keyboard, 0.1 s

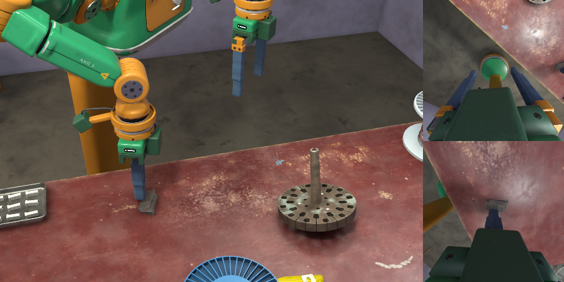R -120 615 631, -2 100 0, -7 0 -100, 0. L 77 506 833, 0 100 0, -50 0 -86, 80. Camera 641, 1 62 78, 100 -1 0

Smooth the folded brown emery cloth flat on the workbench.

R> f4
